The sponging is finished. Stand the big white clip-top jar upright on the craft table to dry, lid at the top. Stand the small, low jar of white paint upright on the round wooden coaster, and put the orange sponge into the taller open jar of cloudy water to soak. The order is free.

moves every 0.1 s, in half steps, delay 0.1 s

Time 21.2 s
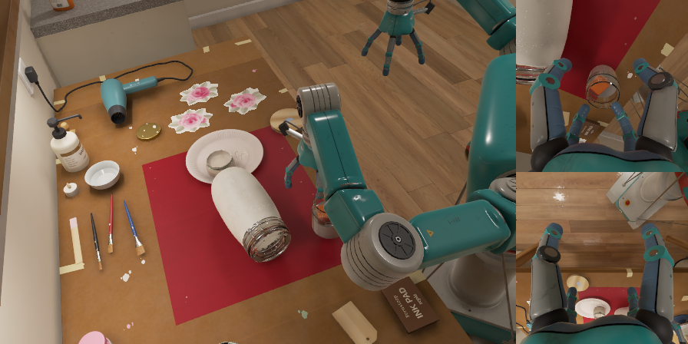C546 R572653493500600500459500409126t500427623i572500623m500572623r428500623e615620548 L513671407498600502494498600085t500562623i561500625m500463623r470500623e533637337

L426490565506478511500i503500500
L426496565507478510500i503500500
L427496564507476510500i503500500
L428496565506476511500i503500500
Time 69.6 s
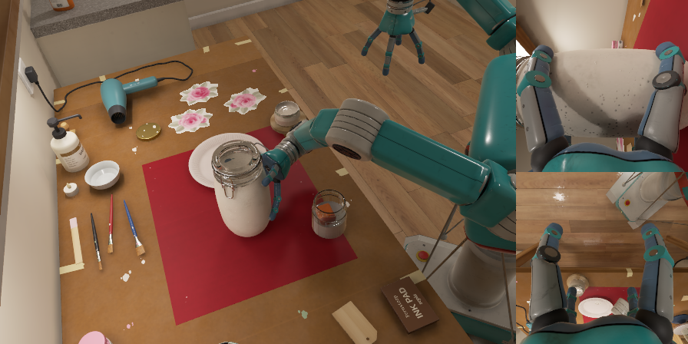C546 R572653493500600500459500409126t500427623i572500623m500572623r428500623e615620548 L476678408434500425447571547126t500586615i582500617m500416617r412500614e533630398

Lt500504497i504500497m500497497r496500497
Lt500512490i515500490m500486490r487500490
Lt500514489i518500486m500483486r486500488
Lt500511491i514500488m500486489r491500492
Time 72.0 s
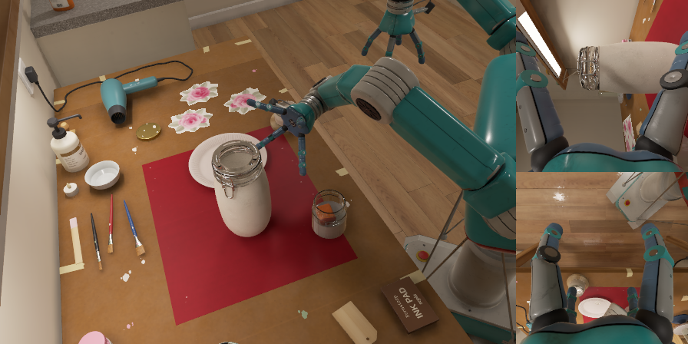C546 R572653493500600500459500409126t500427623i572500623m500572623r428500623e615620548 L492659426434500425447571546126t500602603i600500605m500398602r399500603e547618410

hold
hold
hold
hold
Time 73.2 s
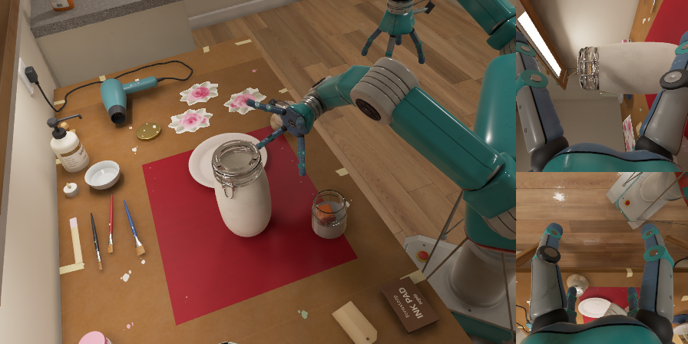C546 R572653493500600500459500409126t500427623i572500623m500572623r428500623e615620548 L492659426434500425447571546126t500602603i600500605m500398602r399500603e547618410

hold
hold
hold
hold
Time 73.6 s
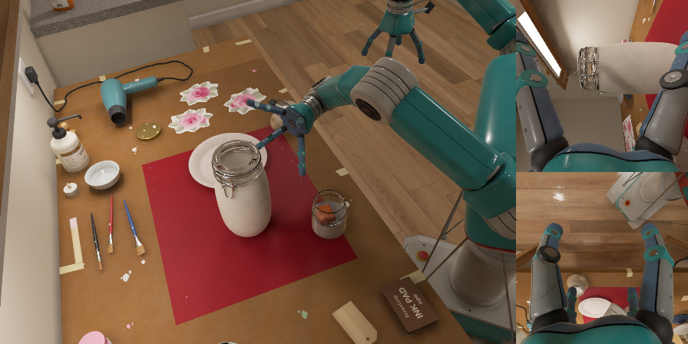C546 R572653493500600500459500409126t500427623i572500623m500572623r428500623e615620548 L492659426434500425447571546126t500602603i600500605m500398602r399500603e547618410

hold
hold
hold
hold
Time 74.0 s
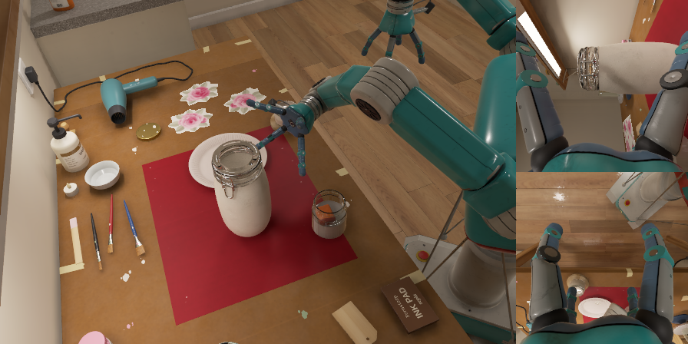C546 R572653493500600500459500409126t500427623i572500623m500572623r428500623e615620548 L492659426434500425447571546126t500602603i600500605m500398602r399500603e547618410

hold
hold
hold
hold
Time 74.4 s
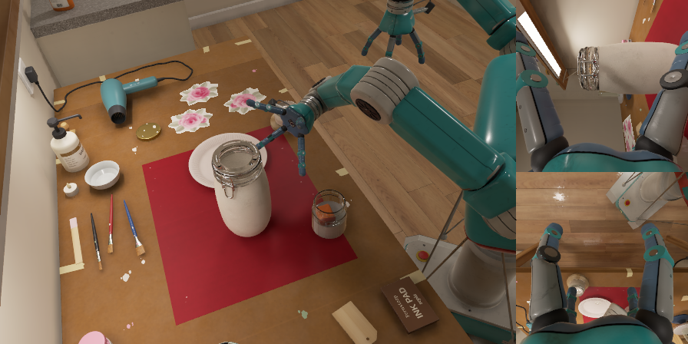C546 R572653493500600500459500409126t500427623i572500623m500572623r428500623e615620548 L492659426434500425447571546126t500602603i600500605m500398602r399500603e547618410

hold
hold
hold
hold
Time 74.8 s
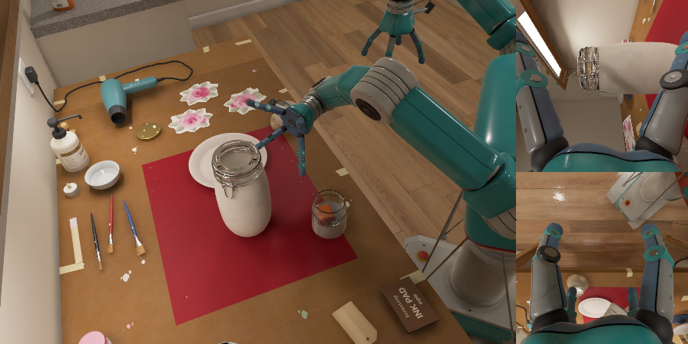C546 R572653493500600500459500409126t500427623i572500623m500572623r428500623e615620548 L492659426434500425447571546126t500602603i600500605m500398602r399500603e547618410

hold
hold
hold
hold
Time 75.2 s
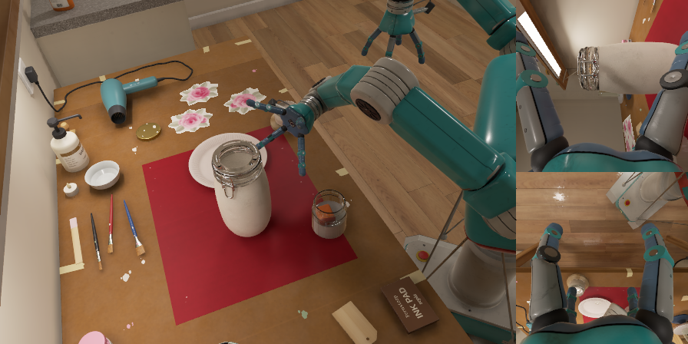C546 R572653493500600500459500409126t500427623i572500623m500572623r428500623e615620548 L492659426434500425447571546126t500602603i600500605m500398602r399500603e547618410

hold
hold
hold
hold
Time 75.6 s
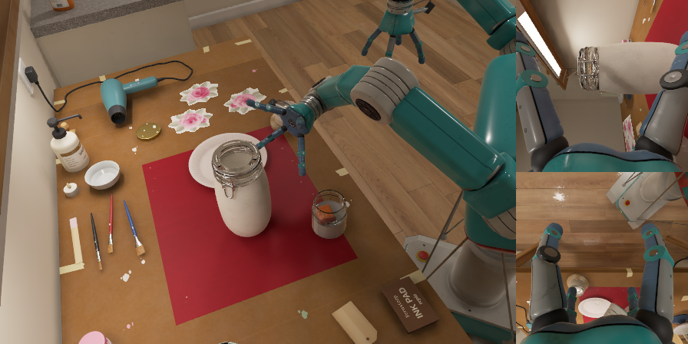C546 R572653493500600500459500409126t500427623i572500623m500572623r428500623e615620548 L492659426434500425447571546126t500602603i600500605m500398602r399500603e547618410

hold
hold
hold
hold
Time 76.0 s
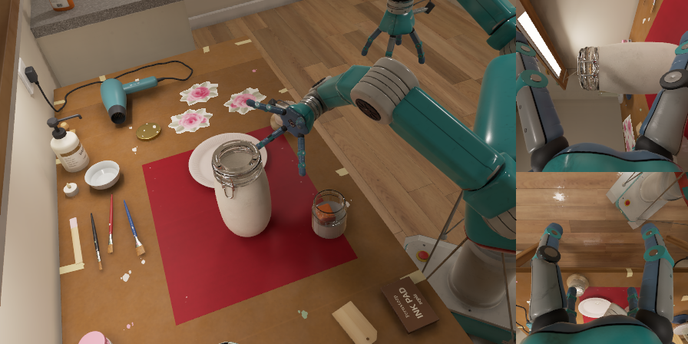C546 R572653493500600500459500409126t500427623i572500623m500572623r428500623e615620548 L492659426434500425447571546126t500602603i600500605m500398602r399500603e547618410

hold
hold
hold
hold
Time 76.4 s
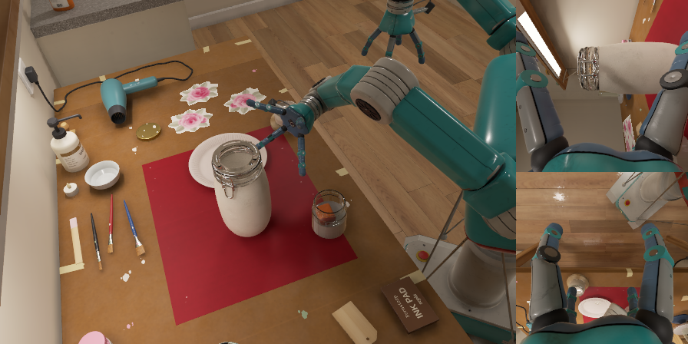C546 R572653493500600500459500409126t500427623i572500623m500572623r428500623e615620548 L492659426434500425447571546126t500602603i600500605m500398602r399500603e547618410

hold
hold
hold
hold
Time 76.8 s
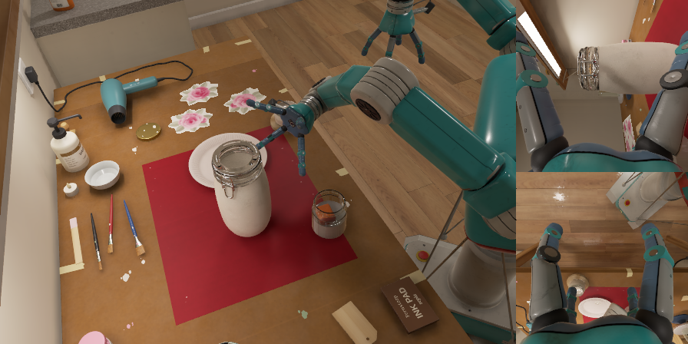C546 R572653493500600500459500409126t500427623i572500623m500572623r428500623e615620548 L492659426434500425447571546126t500602603i600500605m500398602r399500603e547618410

hold
hold
hold
hold
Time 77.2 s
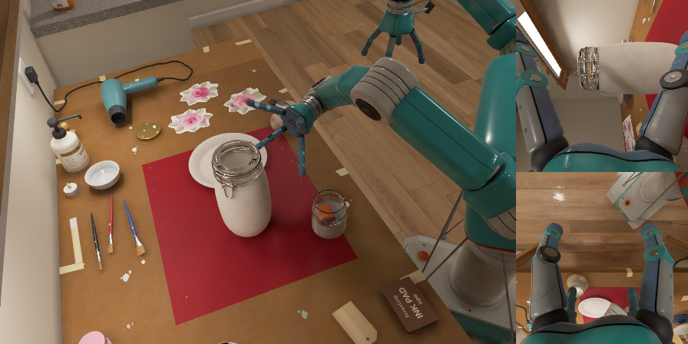C546 R572653493500600500459500409126t500427623i572500623m500572623r428500623e615620548 L492659426434500425447571546126t500602603i600500605m500398602r399500603e547618410

hold
hold
hold
hold
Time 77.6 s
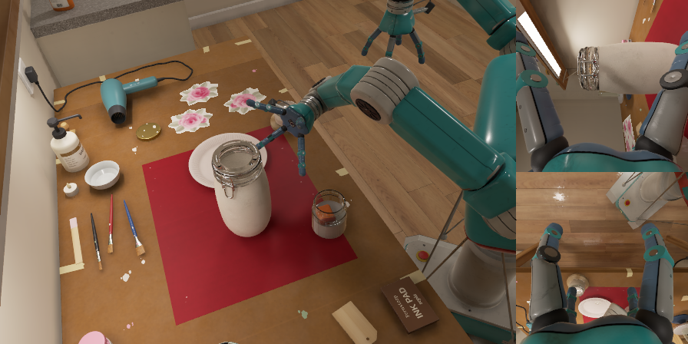C546 R572653493500600500459500409126t500427623i572500623m500572623r428500623e615620548 L492659426434500425447571546126t500602603i600500605m500398602r399500603e547618410

hold
hold
hold
hold
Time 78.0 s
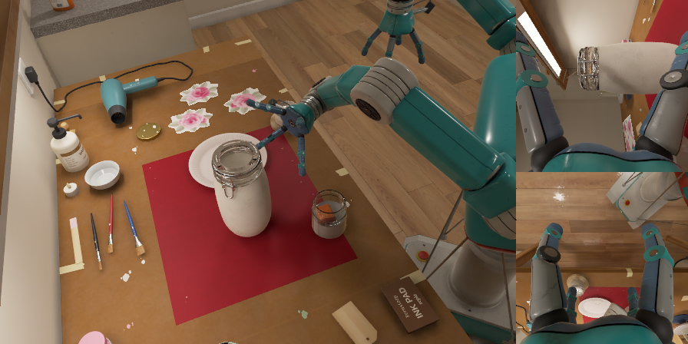C546 R572653493500600500459500409126t500427623i572500623m500572623r428500623e615620548 L492659426434500425447571546126t500602603i600500605m500398602r399500603e547618410

done
